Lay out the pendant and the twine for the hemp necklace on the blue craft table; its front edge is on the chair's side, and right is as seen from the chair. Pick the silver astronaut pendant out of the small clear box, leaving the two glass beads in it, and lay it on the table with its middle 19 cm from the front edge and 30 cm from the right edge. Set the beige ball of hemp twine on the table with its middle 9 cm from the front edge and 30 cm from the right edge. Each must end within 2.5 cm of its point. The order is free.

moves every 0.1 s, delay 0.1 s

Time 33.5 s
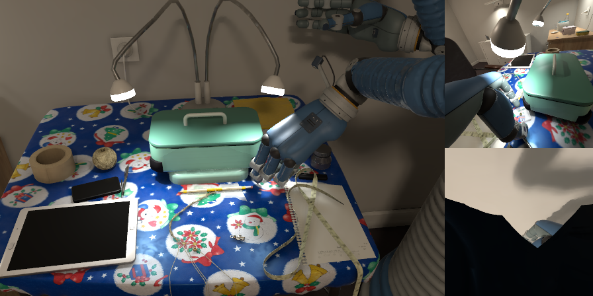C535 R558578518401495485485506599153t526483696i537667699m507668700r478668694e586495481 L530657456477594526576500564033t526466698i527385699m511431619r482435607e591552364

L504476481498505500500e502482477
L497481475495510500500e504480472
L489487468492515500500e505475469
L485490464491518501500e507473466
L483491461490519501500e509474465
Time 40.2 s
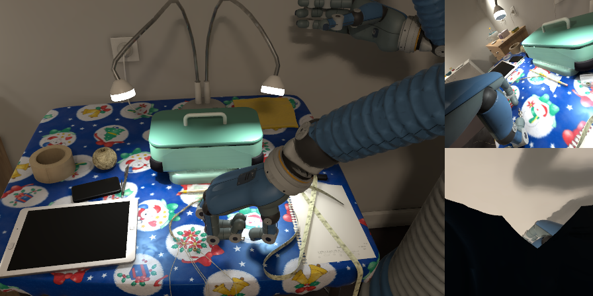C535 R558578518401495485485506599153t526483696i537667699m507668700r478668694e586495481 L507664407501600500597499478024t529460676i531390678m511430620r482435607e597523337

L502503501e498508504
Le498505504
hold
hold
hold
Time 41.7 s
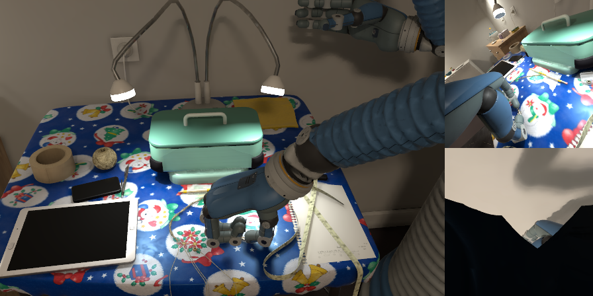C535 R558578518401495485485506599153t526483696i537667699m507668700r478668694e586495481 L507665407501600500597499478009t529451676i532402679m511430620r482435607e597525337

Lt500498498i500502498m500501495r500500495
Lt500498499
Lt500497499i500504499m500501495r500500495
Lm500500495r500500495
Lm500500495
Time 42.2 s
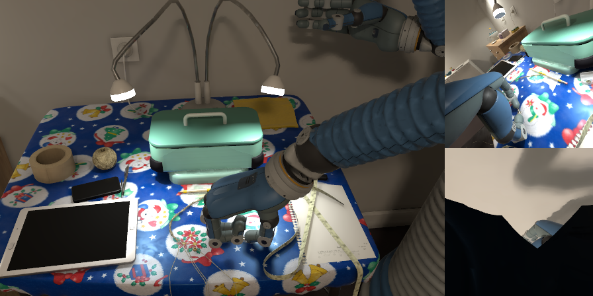C535 R558578518401495485485506599153t526483696i537667699m507668700r478668694e586495481 L507665407501600500597499478008t529451675i532403678m511431614r482435601e597525337

Lt501497499m500500495r500499496
Li501503499m500500495r500499496
L501497501m500499496r500499496
L501494501m500499497r500499497
L501490501t500497500m500498497r500498498
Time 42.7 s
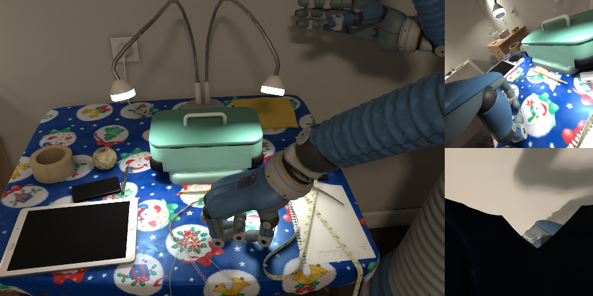C535 R558578518401495485485506599153t526483696i537667699m507668700r478668694e586495481 L507665407501600500597499478008t530451675i533404678m511431606r482434594e597525337

L502487501
L502487501
L501487500
L500489500
hold
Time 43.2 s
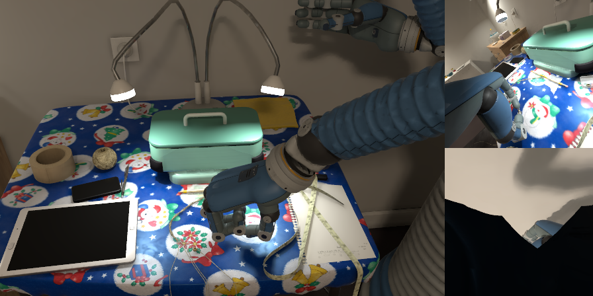C535 R558578518401495485485506599153t526483696i537667699m507668700r478668694e586495481 L507661407500600500597500478008t529450676i533404678m511429604r482432593e597522336

hold
hold
hold
L501494513500500504500
L501491525501500508500
L501491535502500509500
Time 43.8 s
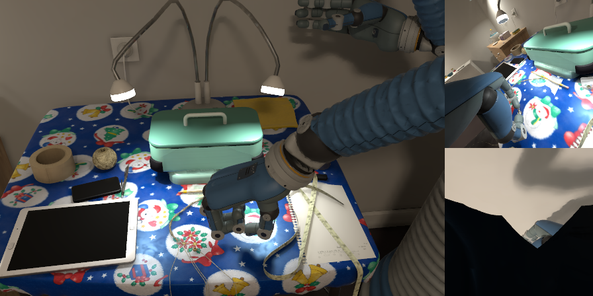C535 R558578518401495485485506599153t526483696i537667699m507668700r478668694e586495481 L506659407500600500598500478008t529450676i533404678m511429604r482432593e597521336

L499495536501500507500e495523510
L497501535501500501500
L497508532499500496500
L496510528499500494500
L498510524499500494500
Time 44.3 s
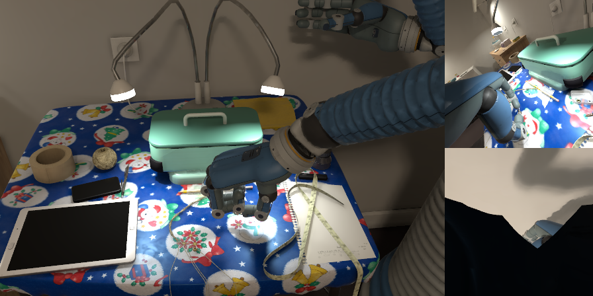C535 R558578518401495485485506599153t526483696i537667699m507668700r478668694e586495481 L505659421494600501597506478008t529450676i533404678m511429604r482432593e595526341

L499508516499500496500
L500507508
L500507502
L501508500
L501506500
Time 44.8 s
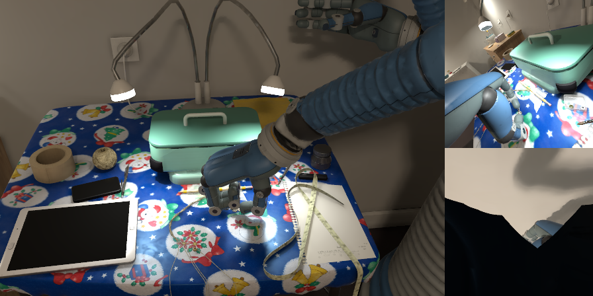C535 R558578518401495485485506599153t526483696i537667699m507668700r478668694e586495481 L505663427501600500598499478008t529450676i533404678m511429604r482432593e591525351

hold
hold
hold
R490505500507498499500t500502500i500499500r500496500 Li500502499m500500501r500500501
R479511499514497498500t500507502i500496501m500498500r500494500 Lt501503500i499495500m500501507r500502506
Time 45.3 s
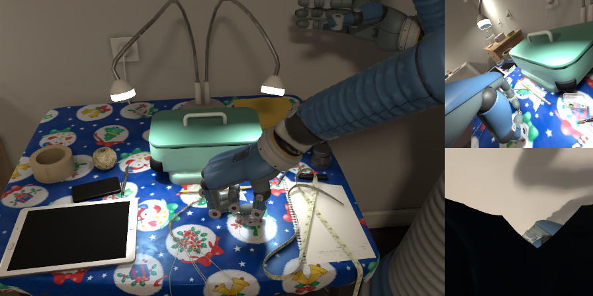C535 R558578518401495485485506599153t526483696i537667699m507668700r478668694e586495481 L505665427500600500597500478008t529450676i533404678m511429604r482432593e591527351

R469515499520496497500t500504501i500494501m500495500e494515503 Lt500509502i498488500m500502512r500501509
R466515498521496496500t500508501i500492501m500491500r500495500e492512508 L501498500t500510500i498486500m500502513r500501509
R466514500522497495500m500495500r500495500e494510506 L502491500t500508500i499490500m500500509r500501508e498498500
R467514500522496495500t500505500i500495500m500492500r500495500e496509504 L502482500r500502505e501492500
R468514500522496495500t500504500i500496500m500495500r500495500e495509506 L503476498e502487497
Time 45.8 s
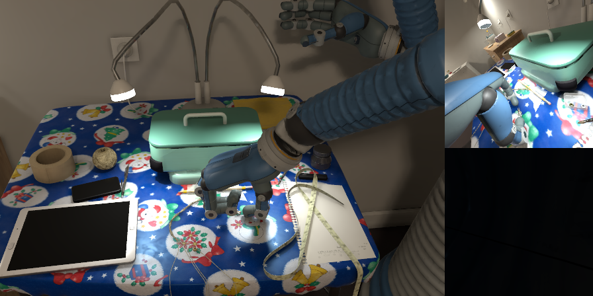C535 R546584517402503479479482596140t527492698i537657700m507660700r478660694e585501481 L505665427500600500598500478023t529460676i531390678m511431618r482434604e591527351

R467513499522496495500t500504500i500496500m500492500r500495500e491509515 L505474494500500500500
R466513500522497495500t500505500i500496500r500495500e493506511 L509474486500499501500
R466514500522497495500t500505500i500496500m500495500r500495500e493508512 L514475476500498502500
R466515499522496495500t500504500i500496500m500495500r500495500e491507516 L521474465500497504500
R467515498522496496500t500508500i500493500m500491500r500491500e492508513 L526475455500497505500
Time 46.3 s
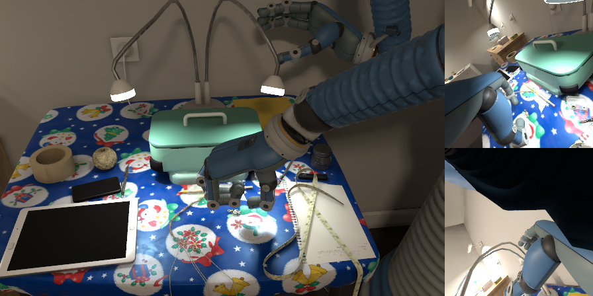C535 R531592516404517477471455584125t527499698i537651700m507651700r478652694e582505484 L507655423498600500598502479026t529461676i531389678m511430620r482436606e594521343

R466514498522496496500t500504500i500496500m500495500r500495500e494507510 L531475449501496506500
R467515498522496496500t500507500i500493500m500495500r500495500e495507508 L532476446501496506500
R467515498522496495500t500504500i500496500m500495500r500495500e495506510 L532477445501496506500
R468515499522496495500t500507500i500493500m500491500r500491500e493504515 L532478446501496505500
R468515499522496495500t500501500i501500500m500499500r500494500e491502521 L532478447500496505500
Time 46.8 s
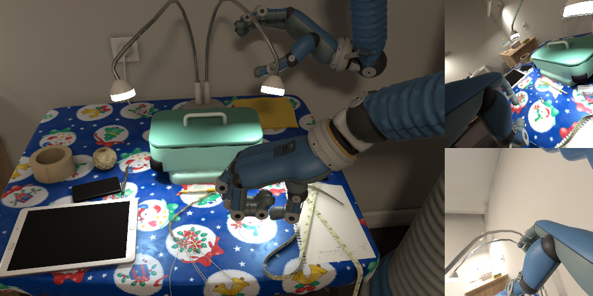C535 R517600514407530478463432564108t527508698i537642700m507642700r478643694e580509489 L517644402487599501598513485026t529461676i531389678m511430620r482436606e609519319

R468515499522496496500t500507500i500497500m500499500r500496500e492503518 L532477447500495505500
R467516499522496496500i500494500m500495500r500495500e492503519 L533477447500495505500
R466516497522496495500t500511500i500489500m500490500r500491500e495503512 L533477447500495506500
R465516496522496495500t500510500i500489500m500488500r500495500e495502513 L532477446500496506500
R465516496522496495500t500503500i500499500m500499500r500497500e494501516 L532476445500496506500
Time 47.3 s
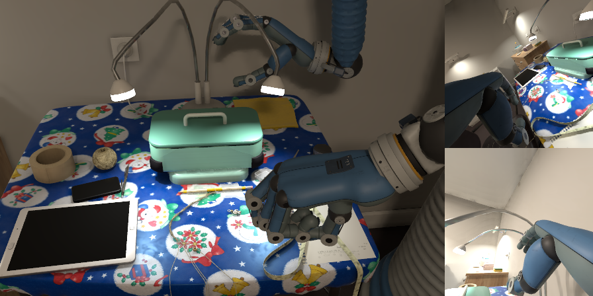C535 R503608513410542484456419537091t527517698i537633700m507633700r478632694e577510495 L529634380477597501597523491026t529461676i531389678m511430620r482436606e632519298

R465515497521496495500t500509499i500496499m500498499r500496500e495501514 L533478445501496506500
R466514498521496496500t499504500i500493500m500493500r500492500e494501517 L535479446501495506500
R466515498522495496500t500509500i500488500m500488500r500490500e496502512 L535480446501495506500
R468515498521495496500t500503500i500497500m500498500r500496500e495501516 L532481450500495506500
R477511499515497497500t500501500i500498500m500498500r500498500e496502513 L523487464
